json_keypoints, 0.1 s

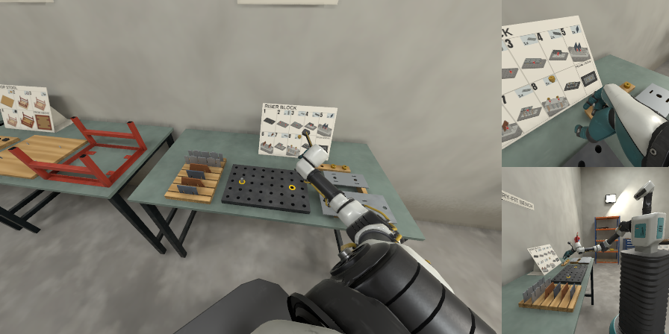R 494 -645 89, 64 -3 -76, -5 -100 0, 22, tips 15 21 125, 15 73 125, 6 44 74, -10 40 66, -21 39 60. Base. Head -32 42. Camera 72 -51 636, 62 -39 -68, -53 -85 1
{"arm": {"points": [417.0, -641.8, 180.5, 495.3, -624.3, 88.8, 493.2, -666.6, 88.8], "thumb": [14.8, 20.9, 124.9], "index": [15.0, 72.8, 125.4], "middle": [6.3, 43.7, 74.1], "ring": [-9.8, 39.9, 65.9], "little": [-21.1, 38.7, 59.9]}, "base": [0.0, 0.0, 0.000], "head": [-0.558, 0.732]}

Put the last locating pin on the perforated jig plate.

{"arm": {"points": [405.7, -687.5, 168.4, 485.8, -678.8, 77.1, 479.6, -720.2, 77.3], "thumb": [14.6, 21.1, 124.9], "index": [14.9, 72.5, 125.4], "middle": [6.3, 43.5, 74.1], "ring": [-9.9, 39.9, 65.7], "little": [-20.9, 38.6, 60.0]}}
